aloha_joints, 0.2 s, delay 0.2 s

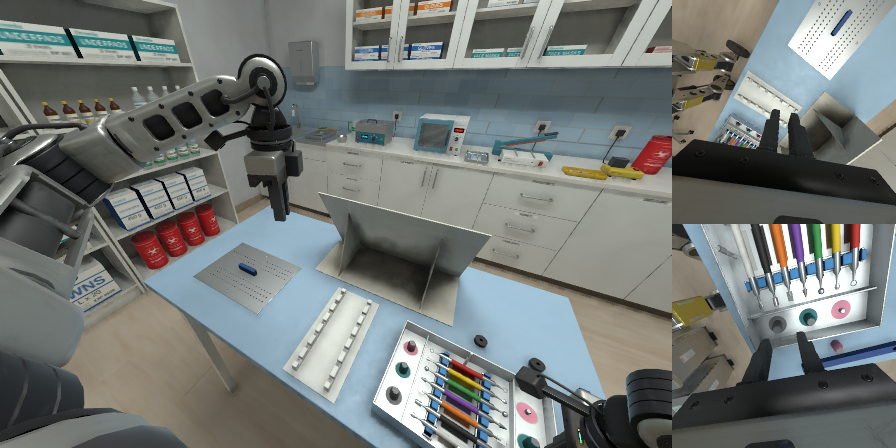R joints 84 57 -109 127 -108 73 -10, 324 -206 71, 0 0 -100, 99 -11 0, 36. L joints 101 63 -78 106 -78 109 -24, 401 300 320, 0 0 -100, 94 34 0, 14. Torso joints 483. Base. Camera 119 41 536, 74 38 -55, 46 -89 0
[1.764, 1.104, -1.364, 1.852, -1.369, 1.910, -0.426, 0.12, 1.462, 0.992, -1.909, 2.210, -1.885, 1.271, -0.182, 0.32, 0.483, 0.000, 0.000, 0.000]

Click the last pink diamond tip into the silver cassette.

[1.765, 1.104, -1.364, 1.853, -1.369, 1.910, -0.426, 0.12, 1.481, 1.046, -1.865, 1.984, -1.769, 1.254, -0.386, 0.32, 0.483, 0.000, 0.000, 0.000]
